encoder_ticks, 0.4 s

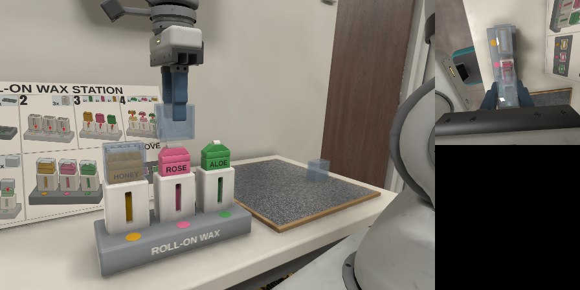R joints -15 -1 126 0 55 -65, 405 92 223, 0 -1 -100, 99 -16 0, 33. Torso joints 480. Camera 27 303 261, 76 -61 -21, -62 -78 3
1876,2040,3483,2043,2669,1306,33,480

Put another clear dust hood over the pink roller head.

1877,2047,3486,2043,2659,1306,28,480
